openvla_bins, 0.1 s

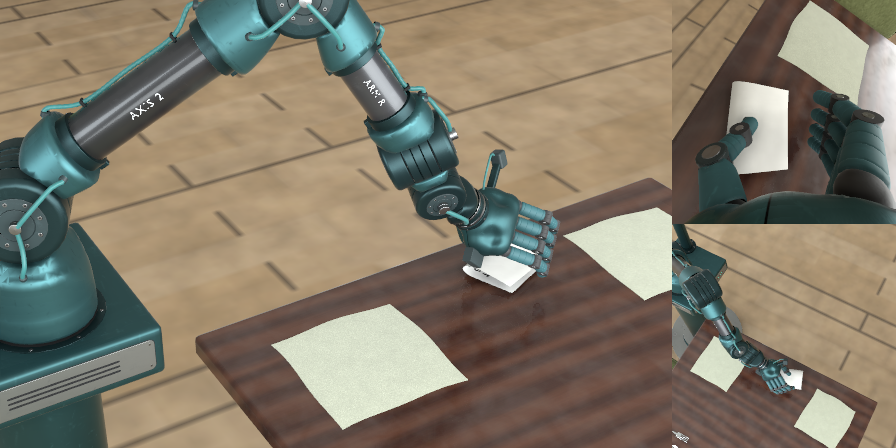R 282 35 1707, 60 36 71, 75 5 -66, 65, tips 0 -43 144, 35 41 146, 12 40 147, -12 40 147, -35 40 146. Camera 1730, 1 -85 -53

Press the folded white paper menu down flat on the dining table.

128 127 129 119 133 122 142 128 128 128 128 128 128 128 128 128 128 128 128 128 128 128
